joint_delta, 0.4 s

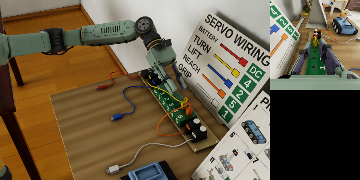R joints -16 64 75 89 61 64 59, 601 -449 92, -48 -78 -41, -86 51 3, 28. Torso joints 616. Base. Camera -51 -705 678, 63 41 -66, 54 -84 0

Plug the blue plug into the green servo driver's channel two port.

R456685547611549467096500 B500500500
